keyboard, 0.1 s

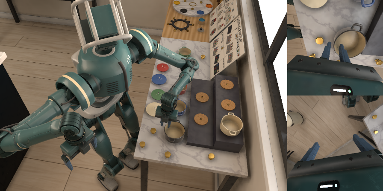R -223 866 459, 0 100 0, 63 0 78, 110. L 128 1135 789, 0 100 0, 95 0 -30, 26. Base. Camera 1216, 1 75 66, 100 -1 0

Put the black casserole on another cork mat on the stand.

L> a1
